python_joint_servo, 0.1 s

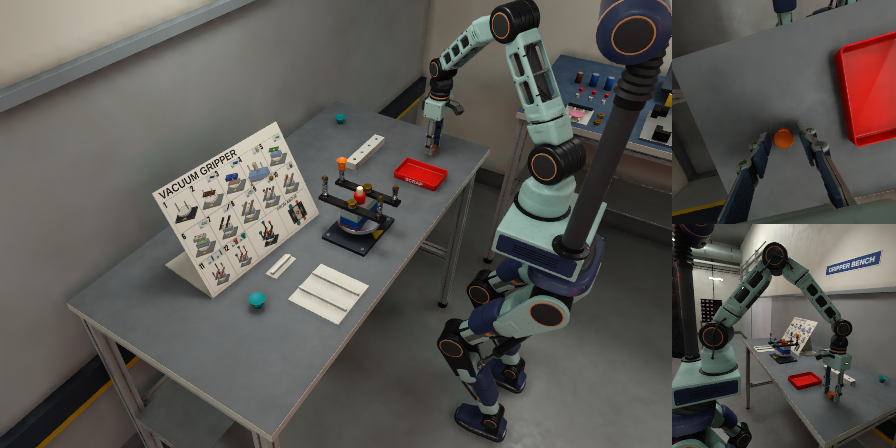R joints 21 32 -10 105 8 44 -35, 453 -231 882, 0 0 -100, 0 100 0, 47. Torso joints 330. Base. Camera -103 1245 1857, 41 -63 -65, -84 -54 0
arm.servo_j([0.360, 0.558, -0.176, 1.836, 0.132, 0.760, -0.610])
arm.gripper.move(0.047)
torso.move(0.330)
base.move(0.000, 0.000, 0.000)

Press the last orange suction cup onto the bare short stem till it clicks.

arm.servo_j([0.360, 0.556, -0.176, 1.836, 0.132, 0.762, -0.609])
arm.gripper.move(0.007)
